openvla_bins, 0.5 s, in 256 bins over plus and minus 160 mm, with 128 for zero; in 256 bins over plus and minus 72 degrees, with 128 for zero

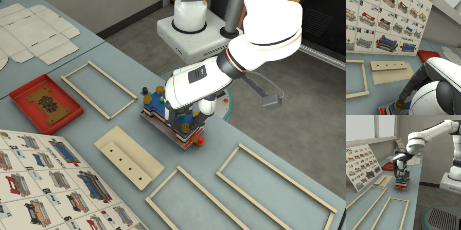R 33 28 544, -2 59 81, -100 3 -4, 8, tips 21 46 176, 22 86 177, 10 64 89, -14 60 80, -31 59 72. Base. Camera 561, 2 -57 -82

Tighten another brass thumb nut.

128 128 128 127 163 178 0 128 128 128 128 128 128 128 128 128 128 128 128 128 128 128 128 128 128
